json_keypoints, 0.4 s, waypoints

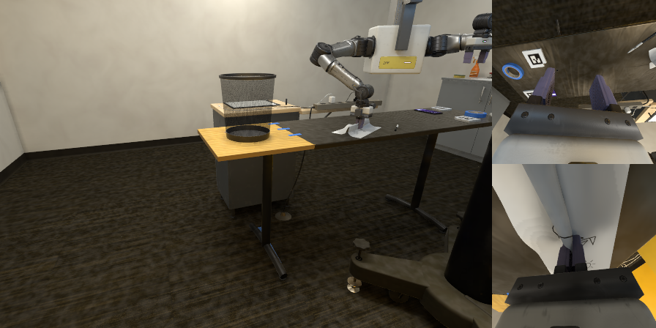R 502 -281 763, 0 0 -100, 59 81 0, 2. L 382 251 1077, 0 0 -100, 14 -99 0, 60. Base. Camera 1952 -685 1111, -92 -13 -37, -13 99 -1
{"right": {"points": [501.0, -280.8, 882.6, 495.1, -289.6, 762.6, 507.9, -272.0, 762.7]}, "left": {"points": [382.1, 250.9, 1197.2, 388.1, 211.2, 1077.3, 376.7, 290.4, 1077.2]}, "base": [0.0, 0.0, 0.000]}

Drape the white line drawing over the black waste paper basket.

{"right": {"points": [509.1, -289.6, 933.2, 503.6, -297.6, 813.1, 515.5, -281.5, 813.2]}, "left": {"points": [382.4, 250.6, 1197.3, 388.5, 210.8, 1077.4, 377.0, 290.0, 1077.3]}, "base": [0.1, -0.1, 0.000]}
